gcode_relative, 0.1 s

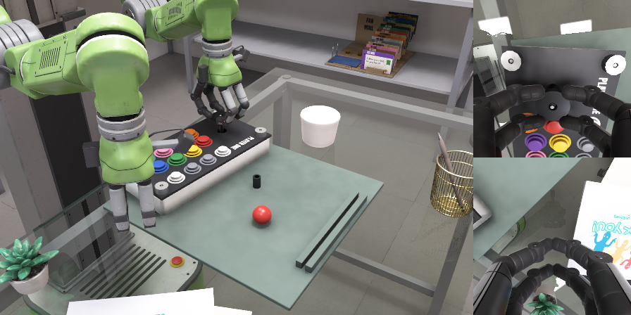R 461 -261 113, -3 -2 -100, 73 -68 -1, 0, tips 18 -5 147, 18 6 147, -18 6 146, -18 -4 146. L 359 99 82, 0 0 -100, 98 -17 0, 17, tips 19 17 131, 18 -16 131, -18 -15 130, -18 16 131. Base. Camera 871 -600 551, -47 69 -55, 84 55 -2

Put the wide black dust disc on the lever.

T2 G91 G1 X0.0 Y0.0 Z0.0 A0.0 B0.0 C0.0 S2.0
